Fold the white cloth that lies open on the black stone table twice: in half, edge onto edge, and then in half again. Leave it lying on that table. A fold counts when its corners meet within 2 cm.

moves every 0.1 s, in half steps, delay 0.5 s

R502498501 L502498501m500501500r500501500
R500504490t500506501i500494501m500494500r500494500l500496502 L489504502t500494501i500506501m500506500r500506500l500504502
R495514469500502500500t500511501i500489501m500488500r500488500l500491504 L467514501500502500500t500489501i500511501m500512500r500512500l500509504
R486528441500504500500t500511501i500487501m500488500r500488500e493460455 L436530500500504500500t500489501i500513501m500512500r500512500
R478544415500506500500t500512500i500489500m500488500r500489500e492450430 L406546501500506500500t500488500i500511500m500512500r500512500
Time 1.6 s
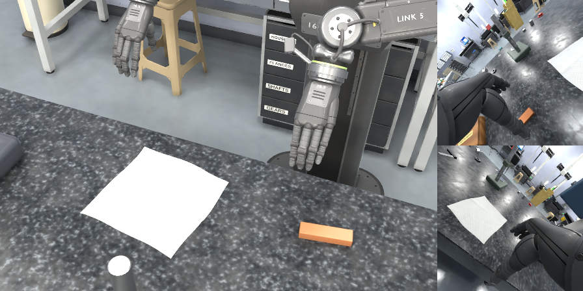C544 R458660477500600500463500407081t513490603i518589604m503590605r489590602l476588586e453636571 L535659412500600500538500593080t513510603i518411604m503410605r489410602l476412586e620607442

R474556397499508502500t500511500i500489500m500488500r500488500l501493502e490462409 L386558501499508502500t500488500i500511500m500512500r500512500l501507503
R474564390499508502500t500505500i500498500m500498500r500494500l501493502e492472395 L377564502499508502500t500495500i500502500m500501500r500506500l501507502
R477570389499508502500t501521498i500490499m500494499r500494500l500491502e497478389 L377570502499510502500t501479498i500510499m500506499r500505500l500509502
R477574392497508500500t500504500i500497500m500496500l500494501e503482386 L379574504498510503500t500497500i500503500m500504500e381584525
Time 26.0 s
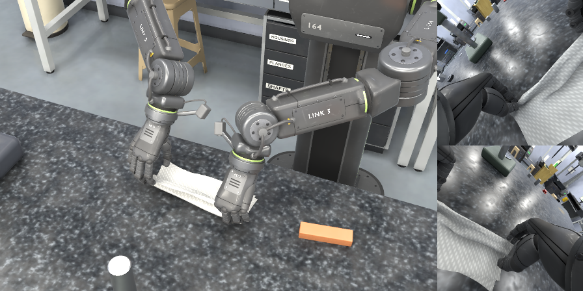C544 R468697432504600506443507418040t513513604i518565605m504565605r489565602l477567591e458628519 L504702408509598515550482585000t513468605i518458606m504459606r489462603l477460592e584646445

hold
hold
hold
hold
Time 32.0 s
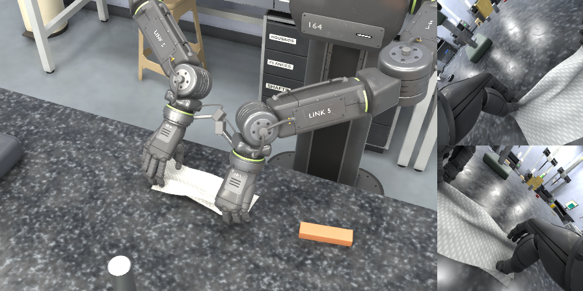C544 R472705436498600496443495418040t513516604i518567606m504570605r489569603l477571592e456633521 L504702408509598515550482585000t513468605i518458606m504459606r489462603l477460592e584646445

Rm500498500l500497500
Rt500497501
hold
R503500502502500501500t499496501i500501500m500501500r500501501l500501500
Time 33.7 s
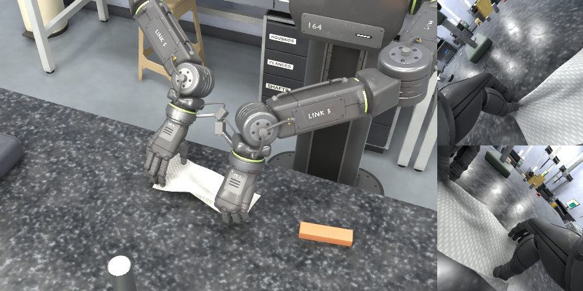C544 R474705439498600498443498418065t513498604i518576605m504576605r489577602l477575592e456633522 L504702408509598515550482585000t513468605i518458606m504459606r489462603l477460592e584646445

Rt500508500i500495500m500498500r500493500l500496500
Rt500515501i500491500m500495500l500495500
Ri500493500r500494500
Rt500509500m500496500r500495500l500496500
R502504501i500498500m500497500r500495500l500496500
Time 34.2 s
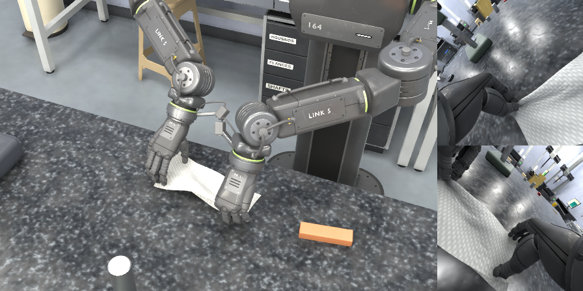C544 R474705439499600499443499418065t513499604i518576605m504576605r489577602l477576591e456633522 L504702408509598515550482585000t513468605i518458606m504459606r489462603l477460592e584646445

Rt500502499i500498500m500497500r500495500l500495500
Ri500498500m500496500r500495500l500496500
Ri500498500l500496500
Rm500497500r500497500
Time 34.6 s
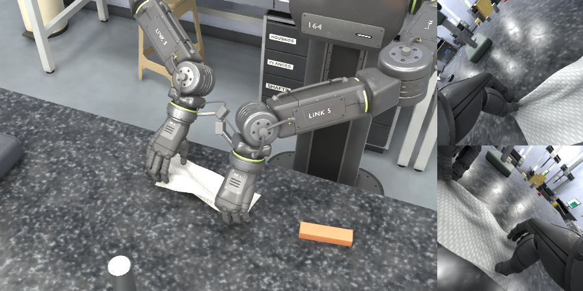C544 R474705439499600499443499418049t512509605i518568605m504572605r489569602l477571591e456633522 L504702408509598515550482585000t513468605i518458606m504459606r489462603l477460592e584646445

Rr500498500l500497500
Ri500499500r500498500
Rt500498501i500503501m500502501r500503501l499503500
R502502501502500501500t500490502i500513502m500512502r500515502l499515499
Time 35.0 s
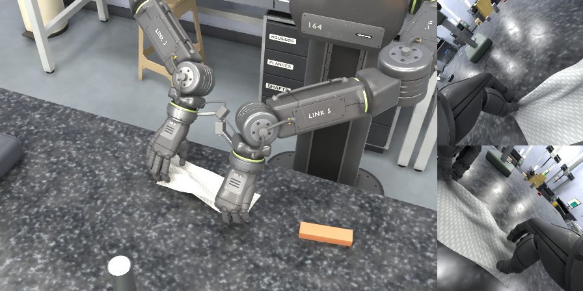C544 R474705439499600499443499418045t512510604i518566605m504569605r489563602l477565592e456633522 L504702408509598515550482585000t513468605i518458606m504459606r489462603l477460592e584646445

R502502504t500483500i500518501m500519501r501521501l499522496
R504504505503500500500t501483498i500518498m500519499r501521499l500518496
R505506506501500498500t501486497i500514497m500516499r500514498l501509496
R505504506t501489497i500506498m500512498l501504498
R505502506i500503499m500509499
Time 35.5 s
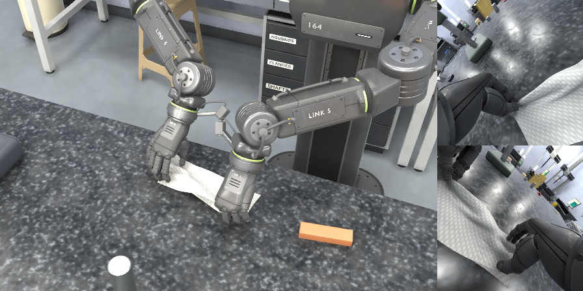C544 R474705439499600499443499418045t512509604i518567606m504568605r489563603l477564592e456633522 L504702408509598515550482585000t513468605i518458606m504459606r489462603l477460592e584646445

R505502506t499500500
Rt499503501m499502500
R505502506t499504501m499500500
Rt500503501m499498501
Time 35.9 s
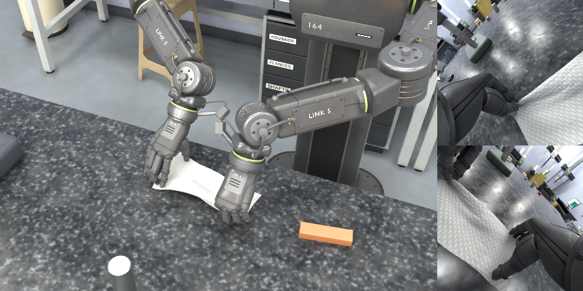C544 R474705440499600500443499418081t513491604i517586605m504587605r490586602l477584588e456633522 L504702408509598515550482585000t513468605i518458606m504459606r489462603l477460592e584646445

R503504502m499497501
Rm500496501
Rm500495501
Rm500494501
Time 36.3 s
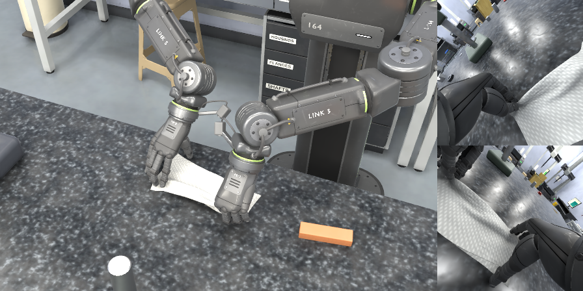C544 R475705441499600500443499418081t512489603i517587605m504593604r489588602l477586587e456633523 L504702408509598515550482585000t513468605i518458606m504459606r489462603l477460592e584646445

Rm500493502
Rm500492502
Rm500492502
R503502502m500492502
R503498502i501502499m500492501
R503490502m500492501
R503482502i500501499m500493501
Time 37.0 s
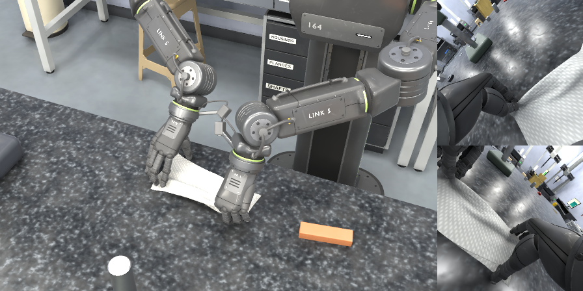C544 R475705441499600499443498418081t513491604i517587605m503590605r489588602l477586587e455633523 L504702408509598515550482585000t513468605i518458606m504459606r489462603l477460592e584646445

R503472502501496498500
R503468502500488500500m500501500
R500466503500478500500i500503499m500505500
R495464504500468500500m500505499
R491460506501462498500
R488458506501456498500
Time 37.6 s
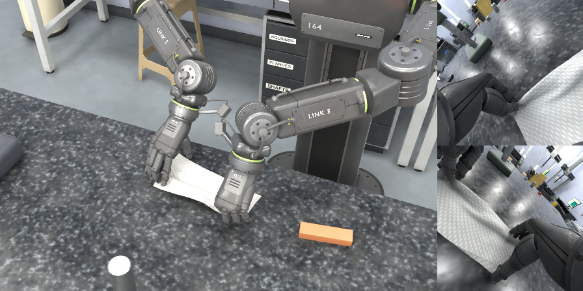C544 R475704441499600500443499418080t513491604i518585606m503583606r489588602l477586587e455632524 L504702408509598515550482585000t513468605i518458606m504459606r489462603l477460592e584646445

R484456508501454498500
R481458509500454500500e494488535
R479460512500454500500e495488534
R476462512500454500500
